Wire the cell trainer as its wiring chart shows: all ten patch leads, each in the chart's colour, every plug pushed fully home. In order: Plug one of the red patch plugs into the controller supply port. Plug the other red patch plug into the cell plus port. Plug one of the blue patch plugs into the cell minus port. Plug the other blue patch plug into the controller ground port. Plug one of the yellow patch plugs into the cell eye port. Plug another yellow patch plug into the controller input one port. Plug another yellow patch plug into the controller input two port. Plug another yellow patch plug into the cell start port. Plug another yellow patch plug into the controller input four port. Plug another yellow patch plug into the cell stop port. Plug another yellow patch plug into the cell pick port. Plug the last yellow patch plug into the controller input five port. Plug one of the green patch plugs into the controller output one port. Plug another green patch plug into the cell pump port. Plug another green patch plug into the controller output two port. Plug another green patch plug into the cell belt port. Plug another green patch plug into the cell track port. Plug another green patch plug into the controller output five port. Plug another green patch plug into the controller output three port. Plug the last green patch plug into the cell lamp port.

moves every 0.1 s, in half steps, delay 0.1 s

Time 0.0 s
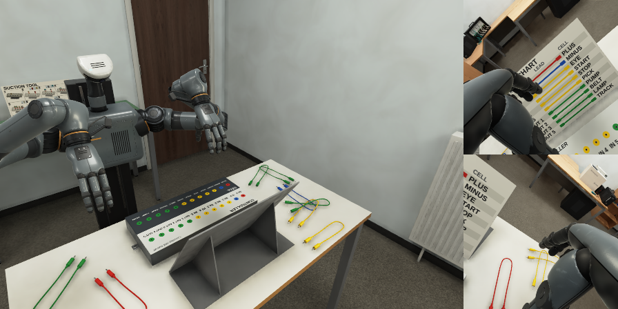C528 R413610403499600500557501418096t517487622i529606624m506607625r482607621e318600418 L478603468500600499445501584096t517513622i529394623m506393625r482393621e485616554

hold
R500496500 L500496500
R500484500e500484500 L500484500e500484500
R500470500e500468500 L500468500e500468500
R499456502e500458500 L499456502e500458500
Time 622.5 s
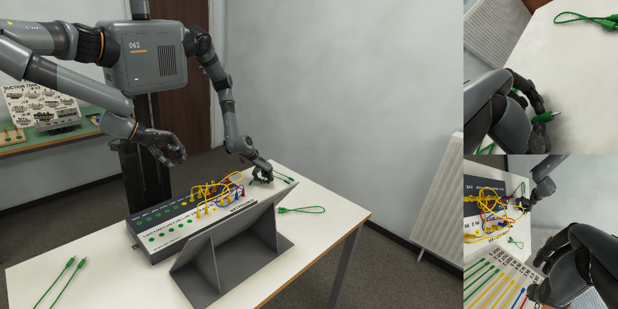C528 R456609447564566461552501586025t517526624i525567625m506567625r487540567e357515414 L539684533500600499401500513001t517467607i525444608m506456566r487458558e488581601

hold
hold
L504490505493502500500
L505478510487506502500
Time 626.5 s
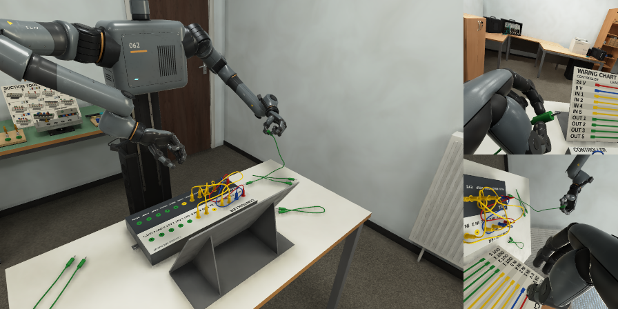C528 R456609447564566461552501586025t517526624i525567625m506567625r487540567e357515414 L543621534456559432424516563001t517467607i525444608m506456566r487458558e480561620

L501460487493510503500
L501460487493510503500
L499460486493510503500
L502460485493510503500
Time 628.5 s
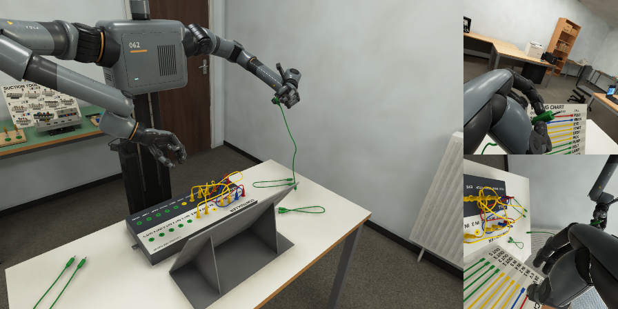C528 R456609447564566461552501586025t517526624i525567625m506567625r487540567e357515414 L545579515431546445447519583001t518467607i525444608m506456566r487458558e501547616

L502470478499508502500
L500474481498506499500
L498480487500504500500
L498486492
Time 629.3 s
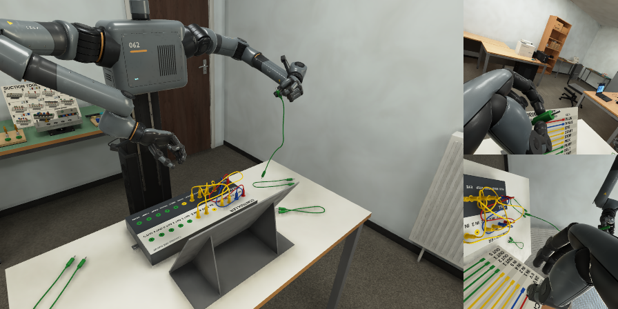C528 R456609447564566461552501586025t517526624i525567625m506567625r487540567e357515414 L545571510427546449452519586001t518467607i525444608m506456566r487458558e507543613

hold
hold
hold
hold
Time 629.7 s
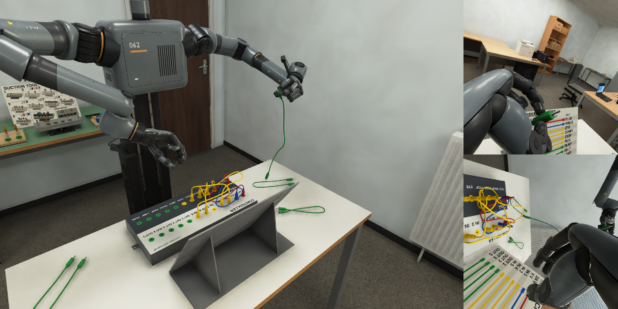C528 R456609447564566461552501586025t517526624i525567625m506567625r487540567e357515414 L545571510427546449452519586001t518467607i525444608m506456566r487458558e507543613

hold
hold
hold
hold
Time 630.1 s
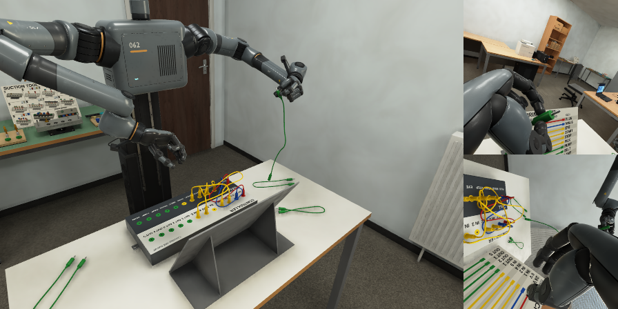C528 R456609447564566461552501586025t517526624i525567625m506567625r487540567e357515414 L545572510427546449452519586001t518467607i525444608m506456566r487458558e507543613

hold
hold
hold
hold
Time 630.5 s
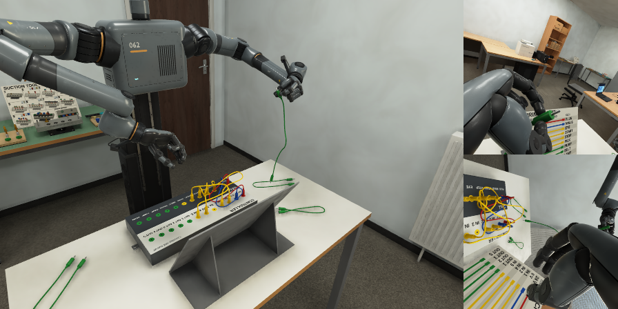C528 R456609447564566461552501586025t517526624i525567625m506567625r487540567e357515414 L545572510427546449452519586001t518467607i525444608m506456566r487458558e507543613

hold
hold
hold
hold
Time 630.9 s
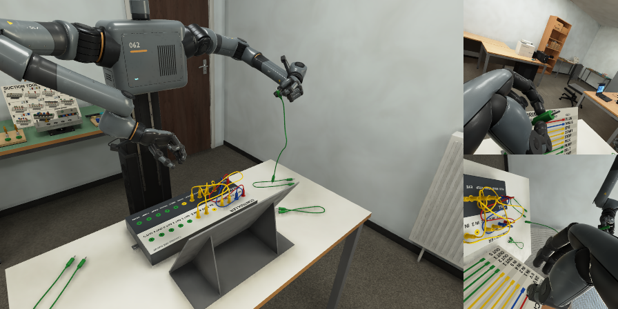C528 R456609447564566461552501586025t517526624i525567625m506567625r487540567e357515414 L545572510427546449452519586001t518467607i525444608m506456566r487458558e507543613

hold
hold
hold
hold
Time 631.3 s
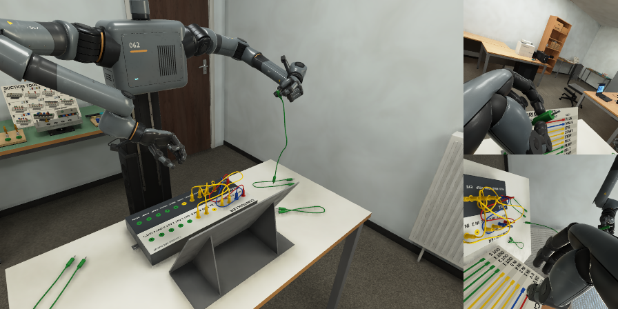C528 R456609447564566461552501586025t517526624i525567625m506567625r487540567e357515414 L545572510427546449452519586001t518467607i525444608m506456566r487458558e507543613

hold
hold
hold
hold
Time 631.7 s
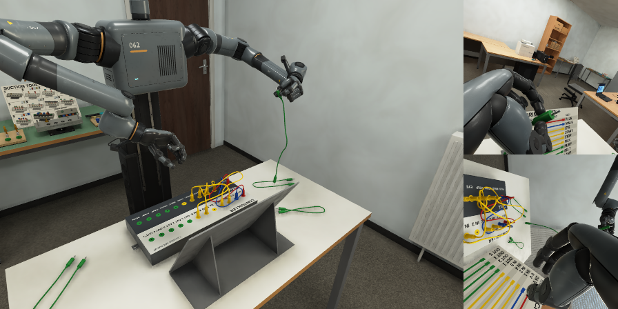C528 R456609447564566461552501586025t517526624i525567625m506567625r487540567e357515414 L545572510427546449452519586001t518467607i525444608m506456566r487458558e507543613

hold
hold
hold
hold
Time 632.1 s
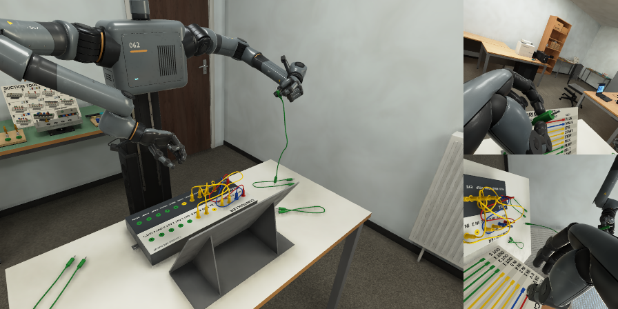C528 R456609447564566461552501586025t517526624i525567625m506567625r487540567e357515414 L545572510427546449452519586001t518467607i525444608m506456566r487458558e507543613

hold
hold
hold
hold
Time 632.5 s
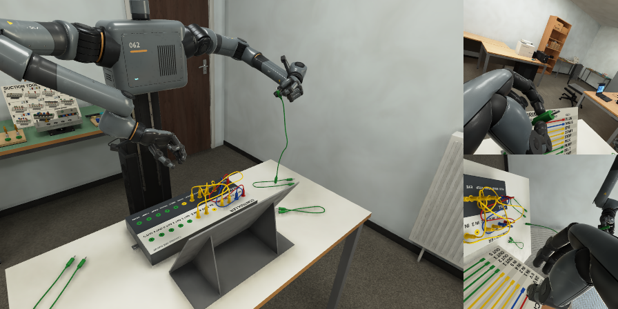C528 R456609447564566461552501586025t517526624i525567625m506567625r487540567e357515414 L545572510427546449452519586001t518467607i525444608m506456566r487458558e507543613

hold
hold
hold
hold
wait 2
